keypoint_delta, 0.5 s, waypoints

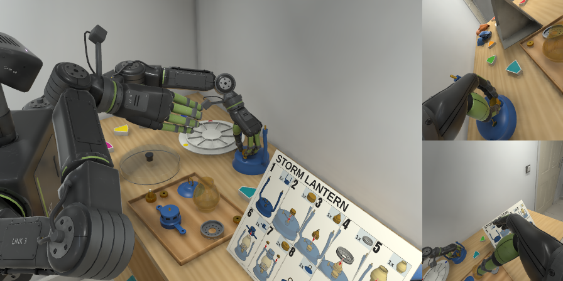R -90 418 807, 29 60 75, 94 -2 -35, 96, tips 15 -12 123, 21 106 124, 4 106 125, -13 107 122, -28 104 102. L 93 790 1209, 0 100 0, -71 0 70, 15, tips 15 -30 124, 23 -57 124, 5 -63 125, -10 -43 56, -22 -41 51. Base. Camera 870, -1 53 85, 100 2 0

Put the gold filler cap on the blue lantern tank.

R500500499500500501500500501 L500506499509499491489499511t500481494i500506498m500514493r500500500l500500500 B500500500
